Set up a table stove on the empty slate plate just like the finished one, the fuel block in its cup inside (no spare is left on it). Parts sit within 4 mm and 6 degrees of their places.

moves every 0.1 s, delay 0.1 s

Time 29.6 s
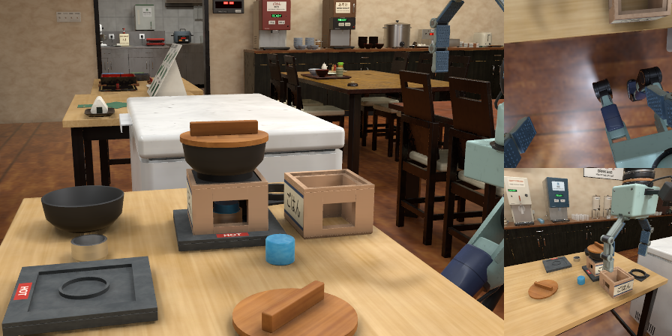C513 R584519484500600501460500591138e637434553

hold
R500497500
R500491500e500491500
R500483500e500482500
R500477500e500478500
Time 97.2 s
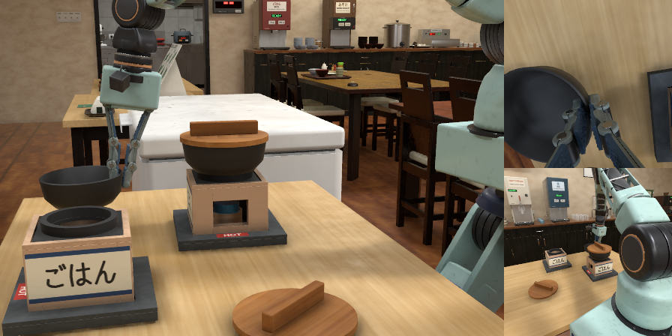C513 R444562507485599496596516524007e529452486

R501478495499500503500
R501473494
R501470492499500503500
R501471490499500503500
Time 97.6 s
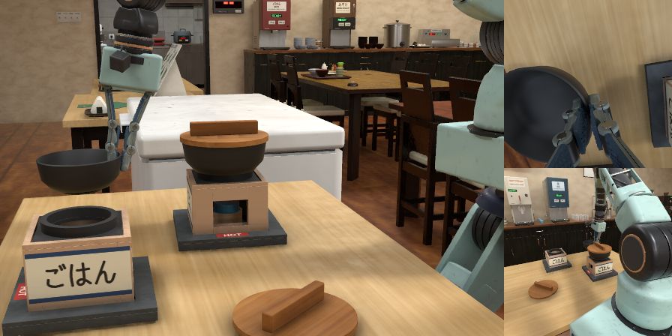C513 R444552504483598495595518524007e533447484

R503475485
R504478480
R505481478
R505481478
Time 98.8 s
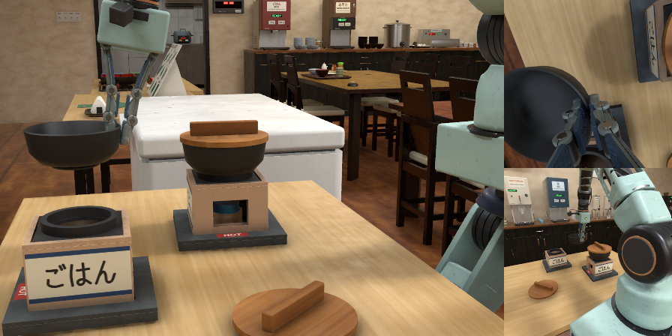C513 R452538473482598495595518524007e546436470

R508497473
R509497474
R509497473
R508497473
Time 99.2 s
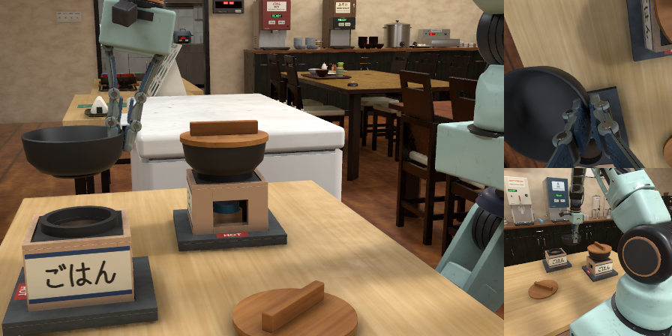C513 R456538462482598495595518524007e549435465

R508497472
R508497472
R508497473
R508497473
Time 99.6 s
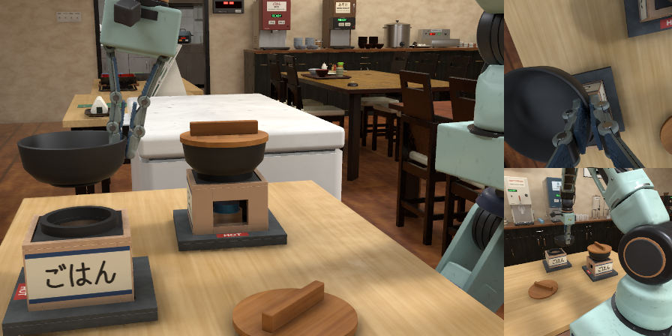C513 R459538449482598495595518524007e552434460

R507499474
R507503475
R506507479
R506508482
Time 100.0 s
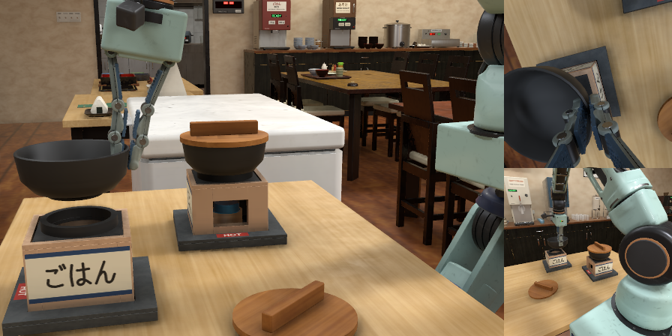C513 R462541438482598495595518524007e554435455

R504506488
R503503492
R502499497
R501497499
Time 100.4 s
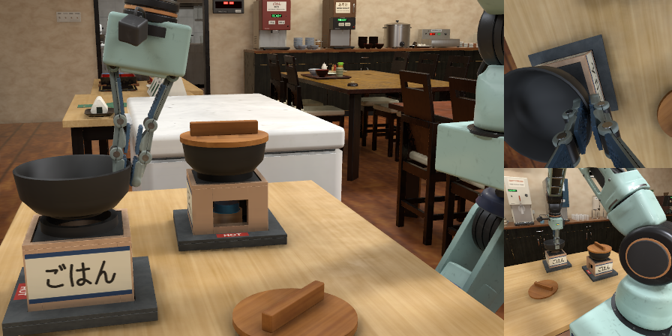C513 R464544435483598495595518524007e554436453

hold
hold
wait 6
R501499501
R501501501
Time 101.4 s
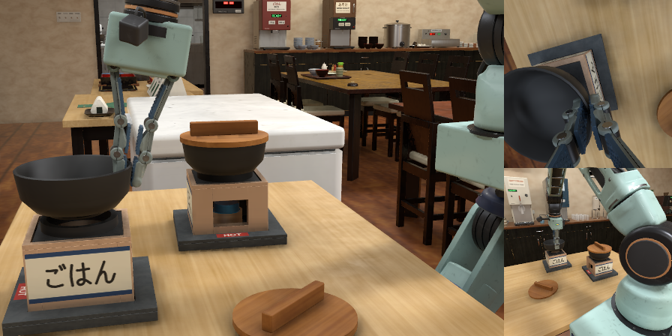C513 R464544435482598495595518524007e554436454

R501502501
R500501500
R500501500
R500502500
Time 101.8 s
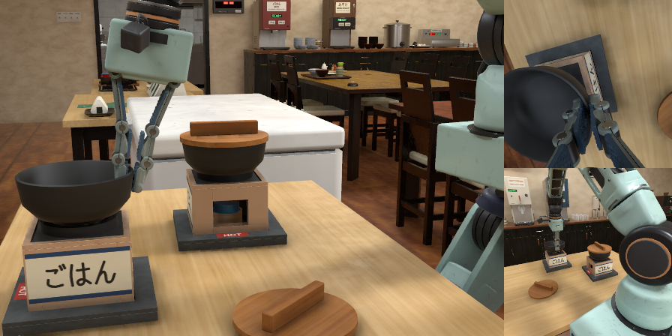C513 R464546435482598495595518524007e553437453

R501502500
R501500500
hold
R500498500
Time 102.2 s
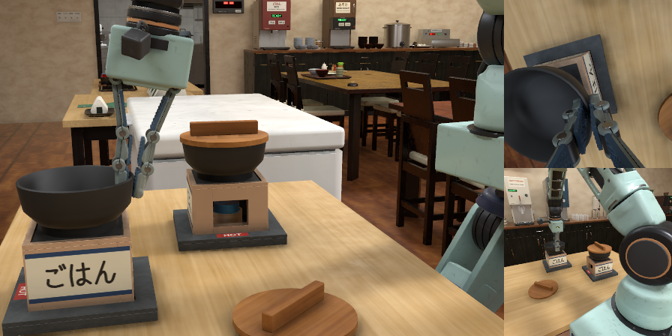C513 R464547435482598495595518524007e553437453

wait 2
R500500500500500500528
hold
R500500500500500501500
hold
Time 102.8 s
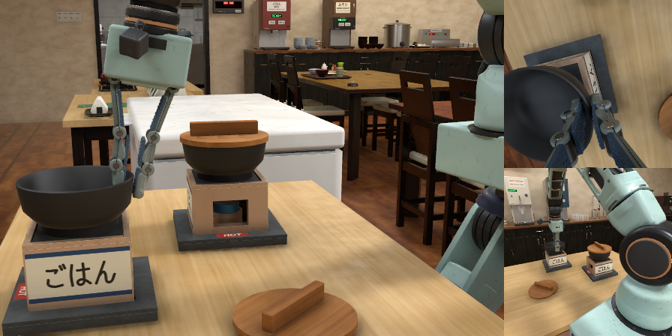C513 R464547435483598495595518524022e552437453

hold
hold
R501498501
R502495501
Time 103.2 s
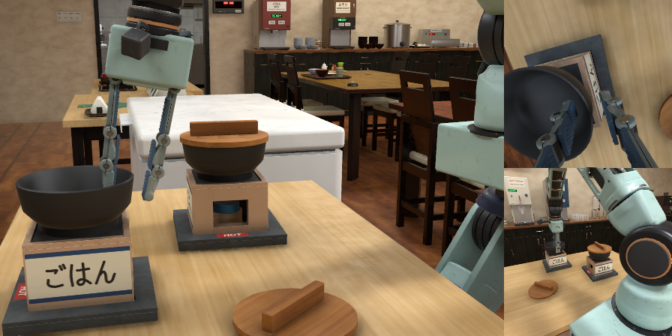C513 R464547435482598495595519524035e553437453

R503490501
R503484501
R503481501
R503483500
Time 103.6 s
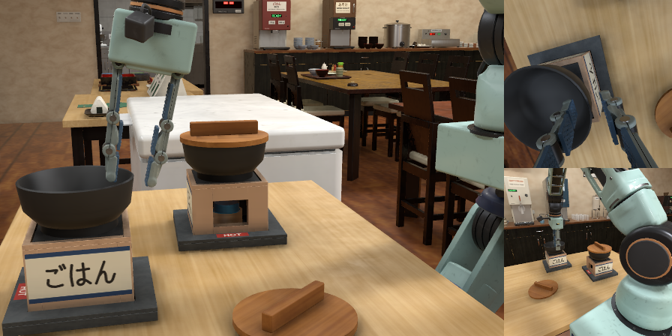C513 R465540435482598495595519524035e556434454

R502487500
R502491501
R501495501
hold
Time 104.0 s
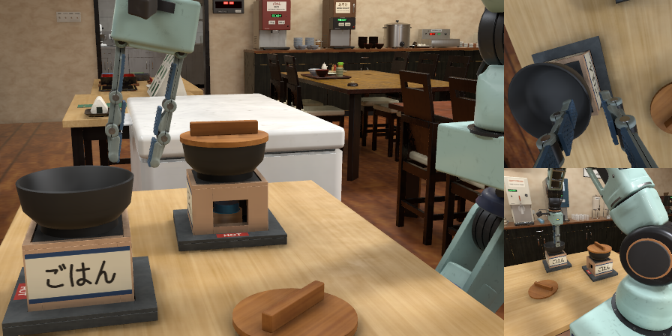C513 R466536436482598495595519524035e558432455

hold
hold
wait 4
R506500498500503498515
R514499496500506496500
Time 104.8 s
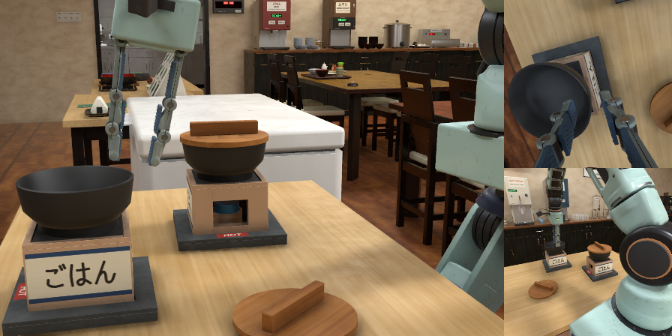C513 R467536435483598495596517522038e558433455

R523498493501509494500
R530497492501511492500
R533498491501512491500
R533499491501513490500
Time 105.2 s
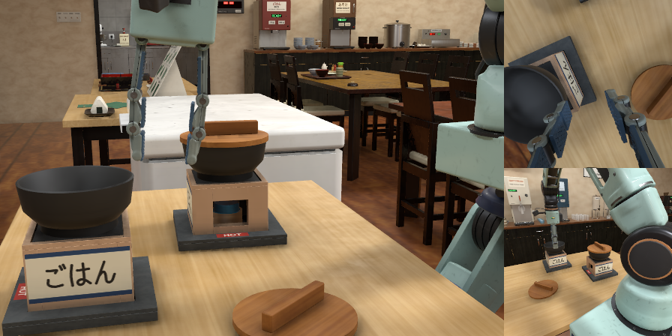C513 R479535432493600498600507507050e562431453

R530503490501514493500
R526509489501515496500
R523513488500515498500
R522516488500515499500
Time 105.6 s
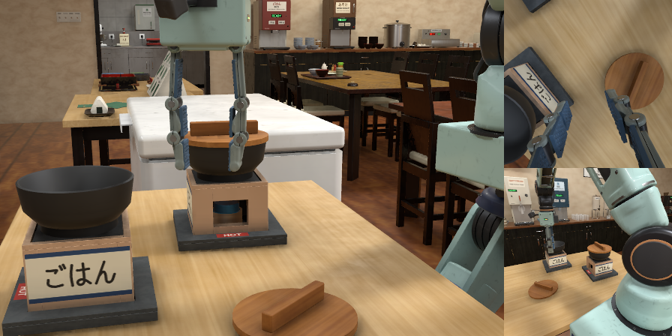C513 R491538427500600500599500484050e566430450

R522515488500516500500
R522515488500516500500
R521515488500516500500
R521515488500515500500
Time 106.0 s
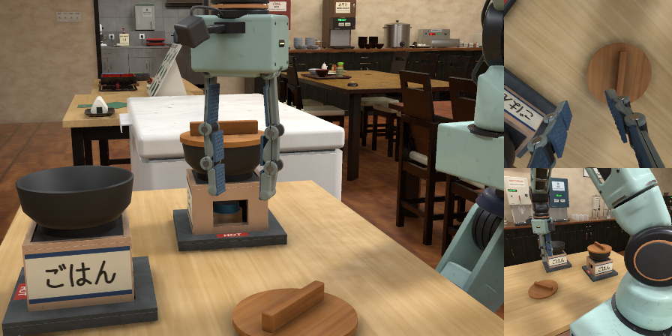C513 R501545422500600500592500460050e571429447

R522515488500515500500
R521516489500515500500
R517521490500512500500
R514526491500507500500
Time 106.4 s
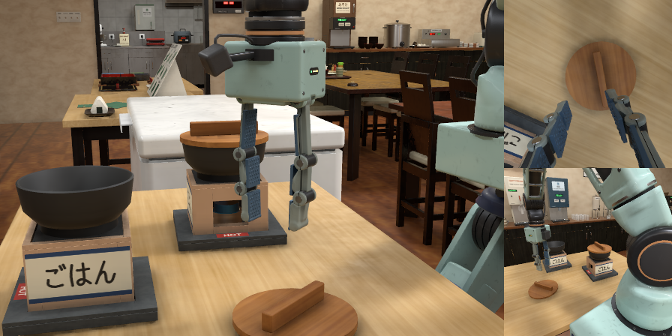C513 R510553417500600500581500441050e575430442

R510528494500503500500
R507526496
R504520497
R503513498
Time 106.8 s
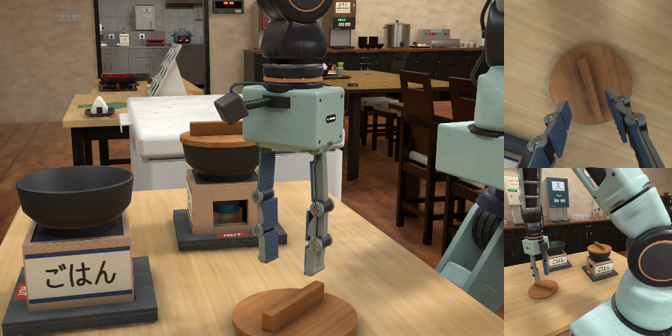C513 R513564415500600500579500439050e573434437

R501506499
hold
hold
hold
R500503500
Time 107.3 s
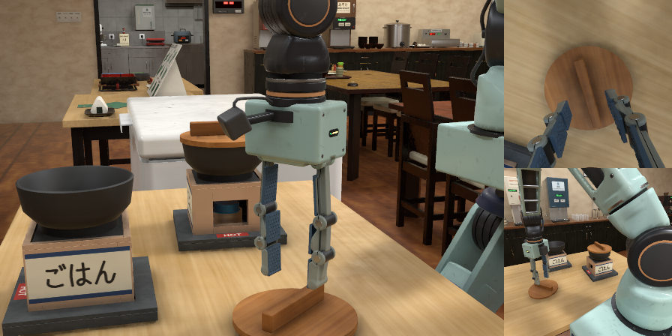C513 R514566415500600500579500439050e572435437

R500508500
R500513500
R501516500
R501516500500499500500
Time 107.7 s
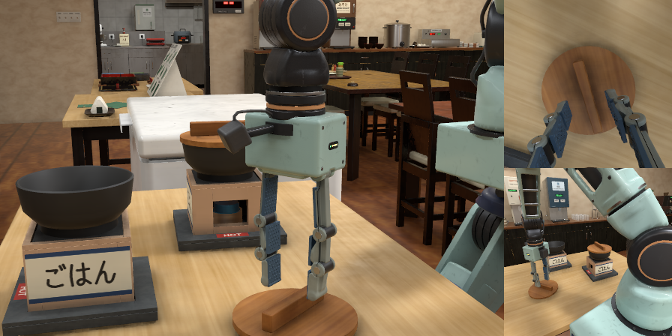C513 R514571415500600500579500439050e570437435

R500514500
R500510500
R500507500
hold
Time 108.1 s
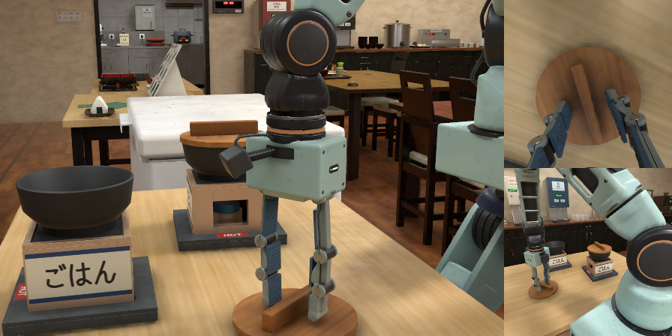C513 R514576415500600500580500440050e568440433

hold
hold
R500500500500500500460
R500500500500500500460
R500500500500500500460
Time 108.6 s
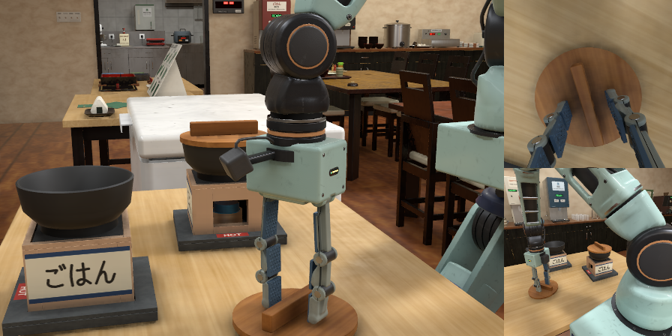C513 R514576415500600500580500440046e568440433

R500500500500500500466
hold
hold
hold
